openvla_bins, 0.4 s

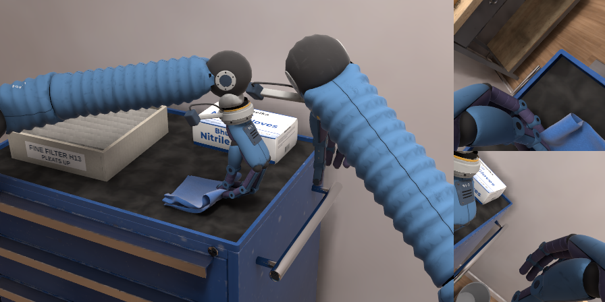R 162 27 1047, 2 88 47, 49 -41 77, 50, tips 15 9 144, 23 73 142, 6 74 142, -10 74 138. L 1 76 1244, -35 72 60, -81 -56 21, 0, tips 14 -28 144, 23 -44 142, 6 -43 143, -10 -42 137. Camera 1639, -1 -88 -47

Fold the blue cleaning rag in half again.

128 128 128 128 128 128 108 128 128 128 128 128 128 128 128 128 128 128 128 134 134 127 130 127 131 13 128 142 129 130 114 131 129 115 129 128 119 128
